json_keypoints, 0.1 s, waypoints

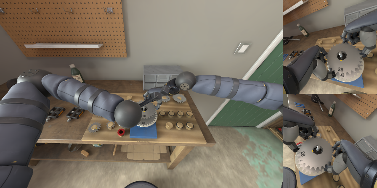R 479 -33 158, -17 20 -97, 70 71 3, 16, tips 17 25 107, 17 68 108, 6 44 74, -10 40 66, -21 39 60. L 418 43 157, 16 -21 -96, -86 -51 -4, 16, tips 17 -25 107, 17 -68 108, 6 -44 75, -10 -40 66, -22 -39 60. Base. Camera 135 3 542, 75 3 -66, 3 -100 0
{"right": {"points": [498.9, -56.9, 273.9, 466.5, -45.8, 157.5, 491.6, -20.4, 158.4], "thumb": [16.7, 25.3, 107.0], "index": [17.1, 68.4, 107.6], "middle": [6.1, 43.7, 73.9], "ring": [-9.7, 39.9, 66.4], "little": [-21.4, 39.1, 60.0]}, "left": {"points": [398.4, 67.9, 273.0, 402.7, 34.1, 156.5, 433.6, 52.5, 157.9], "thumb": [17.1, -25.3, 106.6], "index": [17.1, -68.4, 107.6], "middle": [6.2, -44.1, 74.7], "ring": [-10.4, -40.3, 65.9], "little": [-21.6, -39.1, 60.0]}, "base": [0.0, 0.0, 0.000]}

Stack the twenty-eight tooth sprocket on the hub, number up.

{"right": {"points": [498.6, -56.8, 270.0, 466.4, -45.8, 153.5, 491.7, -20.3, 154.4], "thumb": [16.9, 25.6, 107.0], "index": [17.2, 68.2, 108.0], "middle": [6.0, 43.2, 74.7], "ring": [-9.8, 39.9, 66.7], "little": [-21.1, 39.2, 60.3]}, "left": {"points": [398.7, 68.0, 269.0, 402.8, 34.3, 152.6, 433.4, 52.3, 153.8], "thumb": [16.7, -25.2, 106.2], "index": [17.0, -68.0, 107.5], "middle": [5.7, -43.4, 74.6], "ring": [-9.6, -39.6, 66.1], "little": [-21.2, -38.6, 59.6]}, "base": [0.1, 0.0, 0.000]}
